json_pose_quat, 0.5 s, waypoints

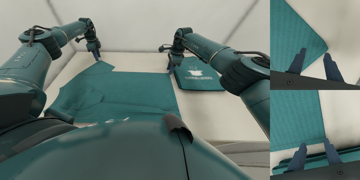R 611 -27 49, 0 1 -100, 95 31 0, 38. L 578 496 50, 0 0 -100, 95 31 0, 40. Base. Head 20 52. Camera 100 26 433, 58 21 -79, 34 -94 0
{"right": {"position": [0.611, -0.027, 0.049], "rotation": [0.003, -0.586, -0.811, -0.001], "gripper": 0.038}, "left": {"position": [0.578, 0.496, 0.050], "rotation": [0.001, 0.588, 0.809, 0.001], "gripper": 0.040}, "base": [0.000, 0.000, 0.000], "head": [0.349, 0.907]}

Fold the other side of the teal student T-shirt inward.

{"right": {"position": [0.614, -0.028, 0.015], "rotation": [0.003, -0.585, -0.811, -0.001]}, "left": {"position": [0.580, 0.495, 0.016], "rotation": [0.000, 0.589, 0.808, 0.002]}, "head": [0.347, 0.906]}
